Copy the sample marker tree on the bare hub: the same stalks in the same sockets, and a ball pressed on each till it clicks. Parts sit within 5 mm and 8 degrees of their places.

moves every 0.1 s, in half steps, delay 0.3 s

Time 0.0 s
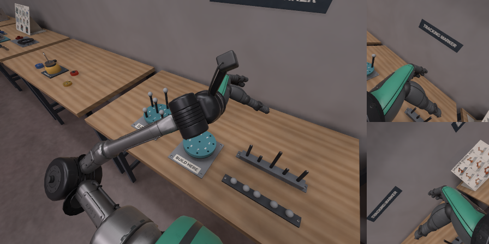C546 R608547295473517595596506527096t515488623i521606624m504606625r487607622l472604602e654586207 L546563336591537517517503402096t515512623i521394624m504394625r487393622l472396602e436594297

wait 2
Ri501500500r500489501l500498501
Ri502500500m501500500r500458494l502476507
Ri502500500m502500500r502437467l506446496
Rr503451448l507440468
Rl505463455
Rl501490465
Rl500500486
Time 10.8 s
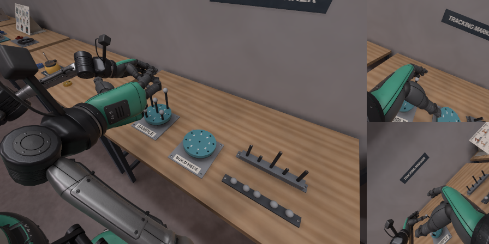C546 R473549330475518595597506525094t515492624i523600626m506602625r490540566l479539560e518588240 L472582391582557492491500400096t515512623i521394624m504394625r487393622l472396602e351587361

R566550497476526497500
R562548496474526499500
R560546496474526499500
R560544498474528499500e501480496
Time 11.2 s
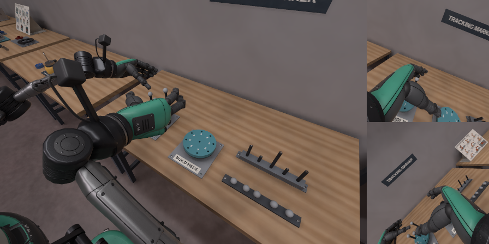C546 R488560329489532594599508509089t515495624i523599625m506600625r490540566l479539560e519589234 L472582391582557492491500400096t515512623i521394624m504394625r487393622l472396602e351587361

R562546498474528499500e502474490
R566548497476526499500e500476490
R570554498476526499500e500476490
R572556498478524498500e500482492
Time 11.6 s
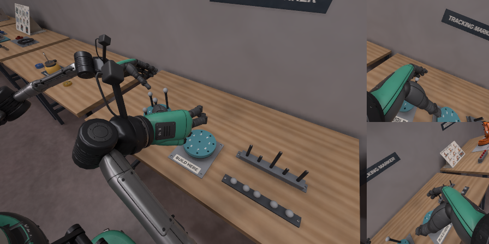C546 R503572328509551586599506485089t515495624i523599625m506599625r490540566l479539560e519586233 L472582391582557493491500400096t515512623i521394624m504394625r487393622l472396602e351587361

R564548496482518498500
R545534497488512500500
R525518497
R511508498498502500500
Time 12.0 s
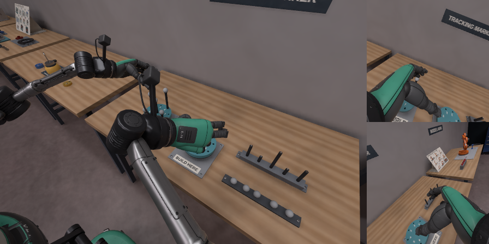C546 R519584327524564573595501467089t515495624i523599625m506599625r490540566l479539560e519583231 L472582391582557493491500400096t515512623i521394624m504394625r487393622l472396602e351587361

hold
hold
R498498502
hold
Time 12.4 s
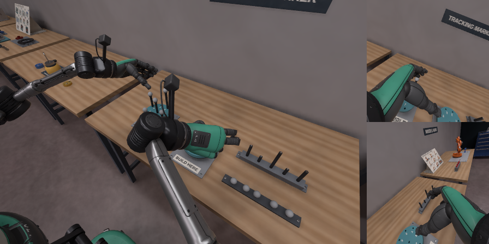C546 R524588326527567569593500464089t515495624i523599625m506599625r490540566l479539560e519584230 L472582391582557493491500400096t515512623i521394624m504394625r487393622l472396602e351587361

R498500500 L500500500
R500512500e501514504 L502512500e512534502
R502528502e505534507 L502528500e521570506
R503544505498500502500e508550512 L504548503498500502500e525592509
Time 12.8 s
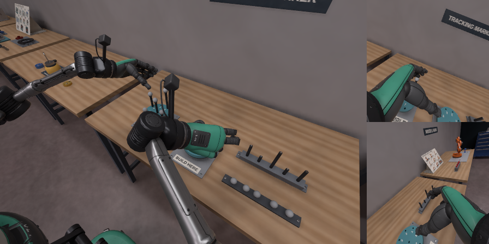C546 R524588327527567569593500464089t515495624i523599625m506599625r490540566l479539560e519584230 L472582391582557492491500400096t515512623i521394624m504394625r487393622l472396602e351587361

R504554503e510560510 L503556505e525598509
R502554502e511560508 L504556503e523596509
R500550500e510558510 L502548500e521588508
R500542498e510554510 L500540498500500500500e521578508
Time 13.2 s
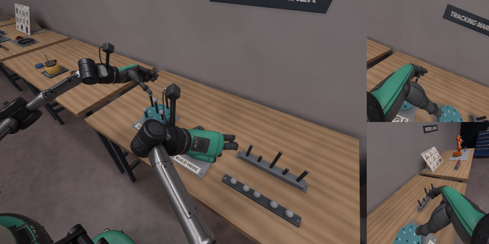C546 R524595327526568569593500464089t515495624i523599625m506599625r490540566l479539560e520590231 L472589392581558492491499400096t515512623i521394624m504394625r487393622l472396602e354599362

R500538498e510552510 L500538498e521572508
R500536500e510550512 L500538498e521570508
R500538500e510550512 L500540498e521572508
R500536500e510550512 L500536500e523572509
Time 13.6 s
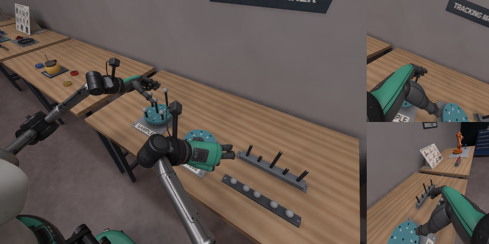C546 R524607327526568569593500464089t515495624i523599625m506599625r490540566l479539560e523606234 L473601392581558492491499400096t515512623i521394624m504394625r487393622l472396602e360622365

R498536498e512550513 L500534498e527574507
R496530497e511550515 L499528496e533574507
R496518497e511544516 L497516495502500498500e539568508
R497502495502500498500e506524511 L497500495e534546503
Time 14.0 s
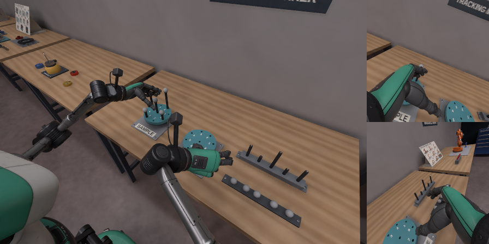C546 R524615327527568569593500464089t515495624i523599625m506599625r490540566l479539560e525616236 L472609392581558492491499400096t515512623i521394624m504394625r487393622l472396602e365637366

Le519518498
hold
hold
hold
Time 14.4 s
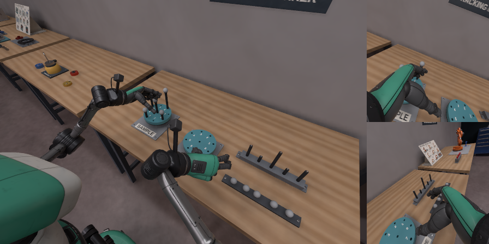C546 R524617327527567569593500464089t515495624i523599625m506599625r490540566l479539560e527623239 L472611392582557492491500400096t515512623i521394624m504394625r487393622l472396602e371647367

R521510498t500503500i501498500m500498500e500494480 Lt500498501i500502501m500502500r500502500l500501501
R542514492t500509500i501492500m500492500e503496456 Lt500493501i500507501m500508500r500508500l500505503
R566520485502498498500t500513500i500489500m501488500e501504433 Lt500489501i500511501m500512500r500512500l500508504
R585528480504496499500t500513500i500489500m501488500e495512422 Lt500487500i500513500m500512500r500512500l500508504
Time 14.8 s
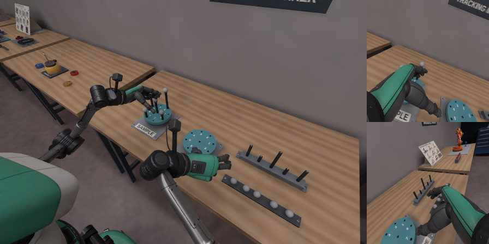C546 R524617327527567569593500464089t515495624i523599625m506599625r490540566l479539560e527622238 L472611391582557492491500400096t515512623i521394624m504394625r487393622l472396602e371647367

R598534479506496499500t500513500i500489500m500488500e490512416 Lt500488500i500511500m500512500r500512500l501508504
R602534478509496498500t500512500i500489500m500488500 Lt500488500i500511500m500512500r500512500l501508503
R604536478509496498500t500511500i500489500m500488500 Lt500493500i500505500m500511500r500510500l500511502
R604534478509496498500t500509500i500488500m500488500 Lt500494500i500505500m500505500r500505500l500505500
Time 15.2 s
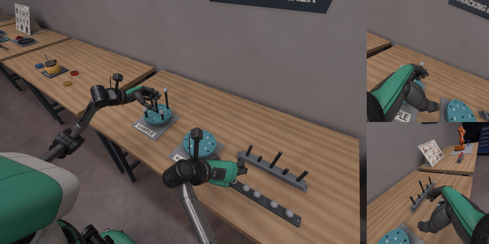C546 R542623323526565572594500466058t515511624i524584626m507584625r490540566l479539560e526623222 L472611391582557492491500400072t515497624i521410625m504409625r488409622l472405607e371647367

R604534478509496496500t500509500i500489500m500490500 Li500502500m500501500r500503500l500504499
R602534478509496496500t500504500i500494500m500495500 Lt500484498i500509499m500503499
R602534478509496498500t500503500i500496500m500497500 Lt499500500i500501500m500501500
R604534478509496498500 Lt500490499i500506500m500504500
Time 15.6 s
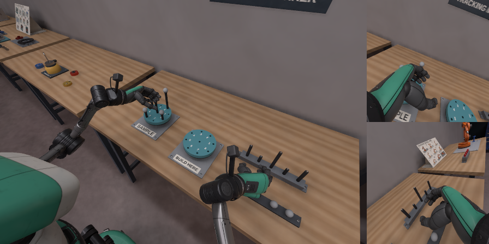C546 R564630319525560576595501469031t515523624i524569626m506569625r490540566l479539560e523624209 L472611391582557492491500400055t515488624i521417625m504418625r488418622l473416609e371647367

R604536478507496497500t501509498i499494498m500494498r500501498l500500498 Lt500506501i500498501m500500501
R602536479507496497500t500501500i500499500m500499500r500501500l500499500 Li500498500m500499500
R599536483507498497500t499500500i500501500 Li500497500
R594534488t499497501r500500501l500500501
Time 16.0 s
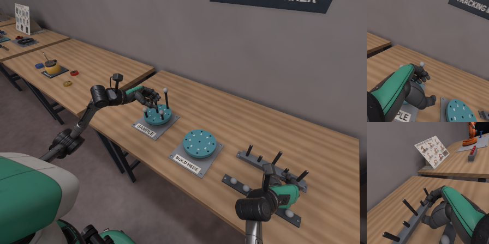C546 R583636315523556580596501471024t515526624i524565626m506566625r490540566l479539560e521625205 L472611391582557492491500400043t515480624i521423625m504421625r488419622l473417609e371647367

R572528496502500498500m500501500
R546520503i500501500
R522510504
hold
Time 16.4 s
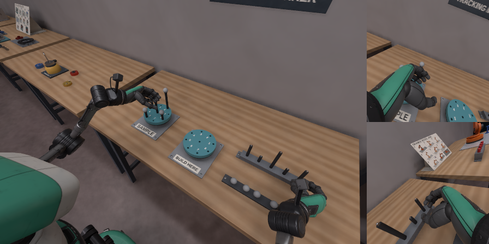C546 R605644312522552582596501473023t515528624i524565625m506565625r490541566l479539560e523628210 L472611391582557492491500400051t515486625i521420626m504419625r488419622l473417609e371647367

hold
hold
R503506517
R506512532
R509512536
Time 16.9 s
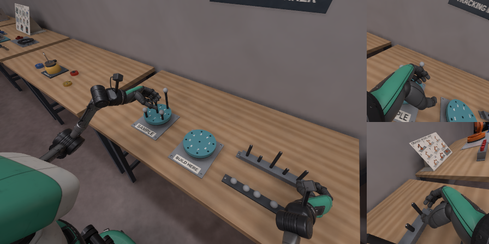C546 R608645313523552582596500473023t515527624i524566625m506566625r490541566l479539560e523629212 L472611391582557492491500400051t515486625i521420626m504419625r488419622l473417609e371647367

R508508532
R504502519
R501500506
hold
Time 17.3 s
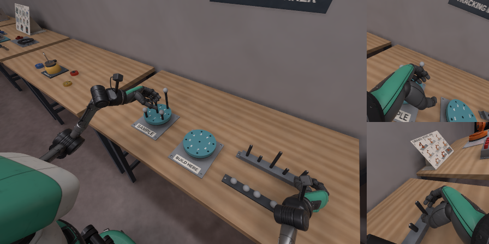C546 R609647318523552582596500473023t515527624i524566625m506566625r490541566l479539560e525630217 L472611391582557492491500400051t515486625i521420626m504419625r488419622l473417609e371647367

Rt500504500i500498500m500497500
Rt500506500i500495500m500495500
hold
Rt500505500i500495500m500495500
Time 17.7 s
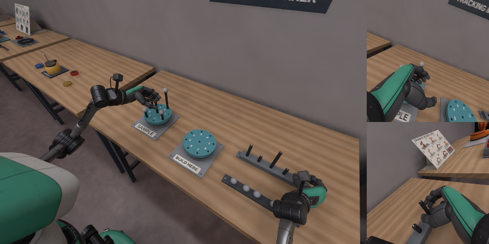C546 R610647320523552582596500473023t515527624i524566625m506565625r490541566l479539560e525631219 L472611391582557492491500400051t515486625i521420626m504419625r488419622l473417609e371647367

Rt500505500i500495500m500495500
Rt500505500i500495500m500495500
Rt500500499i500495500m500500499
Rt500504499i500499500m500498499
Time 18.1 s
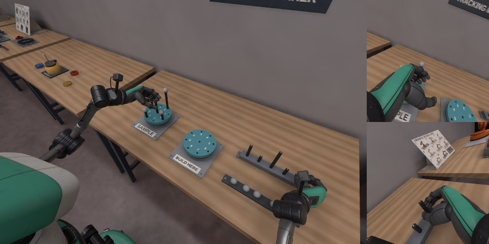C546 R610648320523552582596500473010t515534625i524559625m507559626r490541566l479539560e525631219 L472611391582557492491500400051t515486625i521420626m504419625r488419622l473417609e371647367

R500496500t501509497i499498498m499496498r500500498l500500498
R500480500t501512497i499498499r500500497l501500497
R499460496t501510497i499496498m500495498
R493452482500498500500m500495498r500500497l501501497
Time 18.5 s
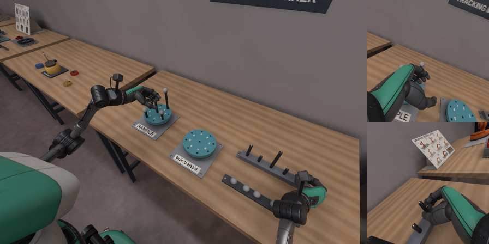C546 R610648320523552582596500473008t515534625i524557626m507558625r490541566l479539560e525631219 L472611391582557492491500400051t515486625i521420626m504419625r488419622l473417609e371647367

R485454473r500500497
R465464483500496500500l500500498
R440476502500492500500r500500497l500500498
R420486525498488500500
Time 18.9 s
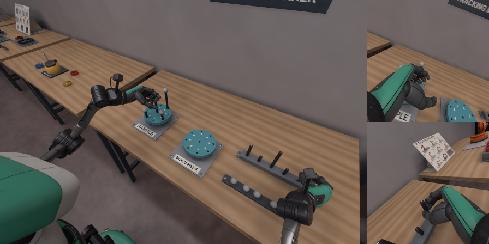C546 R609640318522552582596500474006t515536624i524558625m506558625r490541562l479540556e525629218 L472611391582557492491500400051t515486625i521420626m504419625r488419622l473417609e371647367

R406490542498486500500r500501497l500501498
R400494551500484500500
R400498553500482500500e502494502
R402498552498480500500r499501498l500501498
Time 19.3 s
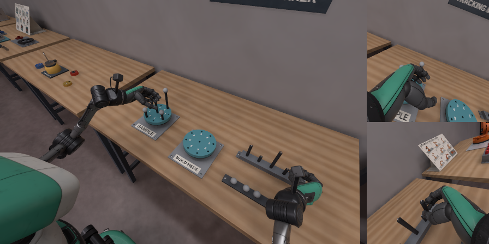C546 R592635321517553583598500481006t515536624i524558625m506558625r491541559l479540553e523627211 L472611391582557492491500400051t515486625i521420626m504419625r488419622l473417609e371647367

R402496552498478502500
R402496554498478502500
R402496554498478500500
R402496554498478500500
